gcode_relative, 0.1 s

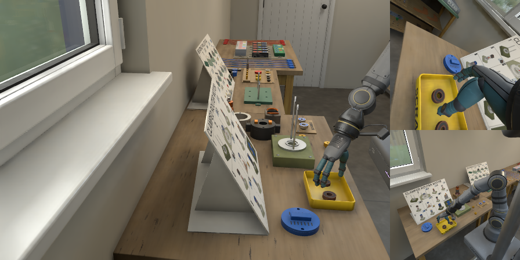R 363 243 66, 0 0 -100, 70 71 0, 72, tips 13 -2 104, 18 80 105, 3 85 105. Base. Camera 572 1120 575, 16 -90 -40, -99 -17 -1

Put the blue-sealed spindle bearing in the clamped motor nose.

G91 G1 X2.3 Y-6.3 Z17.3 A0.0 B-0.1 C-2.4 S50.4
M100 (thumb) -0.9 3.5 -0.3
M100 (index) 0.0 -3.2 -0.5
M100 (middle) 0.0 -4.1 0.0
